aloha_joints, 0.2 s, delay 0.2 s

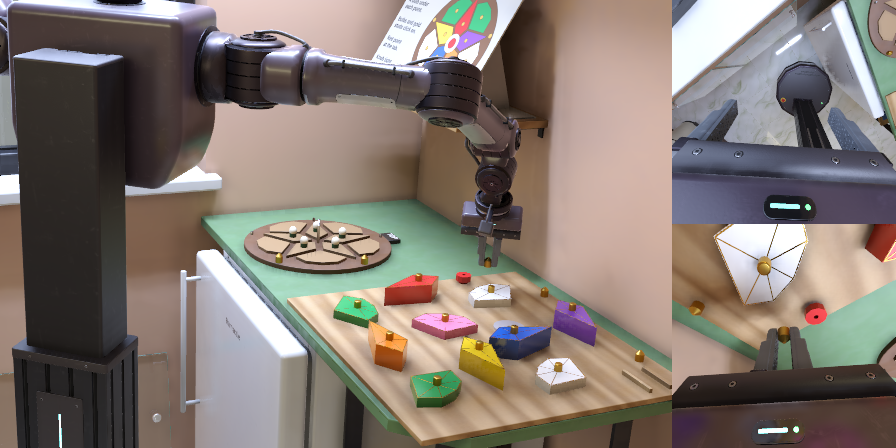R joints 90 88 -115 82 -44 6 82, 457 -575 68, 36 3 -93, -9 100 0, 14. L joints -8 139 43 124 -76 54 154, 357 216 416, 0 0 -100, 0 -100 0, 110. Torso joints 842. Base. Camera -1447 -763 755, 92 24 -32, 27 -96 5
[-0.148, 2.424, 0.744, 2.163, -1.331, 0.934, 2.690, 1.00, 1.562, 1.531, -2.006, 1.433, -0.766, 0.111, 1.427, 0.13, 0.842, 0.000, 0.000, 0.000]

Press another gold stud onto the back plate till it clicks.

[-0.148, 2.424, 0.744, 2.163, -1.331, 0.934, 2.690, 1.00, 1.532, 1.612, -1.974, 1.711, -0.759, -0.053, 1.545, 0.00, 0.842, 0.000, 0.000, 0.000]
